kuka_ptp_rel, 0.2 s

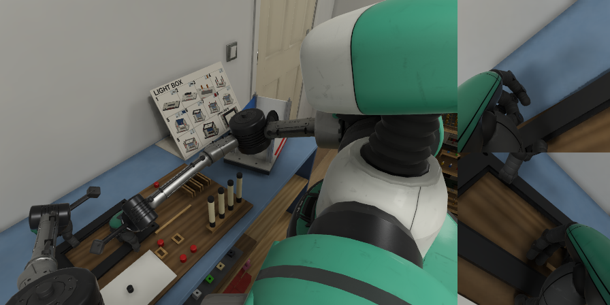R joints 76 2 -98 71 39 -76 90, 529 84 906, -1 -3 -100, 99 -16 0, 47, tips 15 16 124, 23 77 125, 6 77 125, -10 40 66, -22 39 60. L joints 83 25 -105 54 75 -35 33, 681 158 920, 2 -3 -100, -99 16 -2, 30, tips 16 -16 108, 16 -78 108, 6 -44 74, -10 -40 66, -21 -39 60. Torso joints 348. Base. Camera 68 330 1554, 39 -70 -60, -88 -48 -1

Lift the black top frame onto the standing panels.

R: GRIP(46.8)
L: GRIP(27.8)
L: SET_thumb({thumb_x 0.3, thumb_y -2.1, thumb_z -3.8})
L: SET_index({index_x 0.4, index_y 1.4, index_z -2.5})
L: SET_middle({middle_x 0.0, middle_y 0.0, middle_z 0.2})
L: SET_ring({ring_x -0.1, ring_y 0.4, ring_z 0.4})
L: SET_little({little_x -0.2, little_y -0.8, little_z -0.4})
